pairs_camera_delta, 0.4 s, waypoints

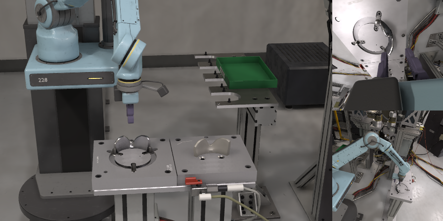R -99 21 1520, 0 91 41, -13 -41 90, 36. Base. Camera 1508, 0 -91 -42

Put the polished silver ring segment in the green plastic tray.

position x=-19 y=+44 z=+15 rotation rx=+0.1 ry=-20.6 rz=-9.4
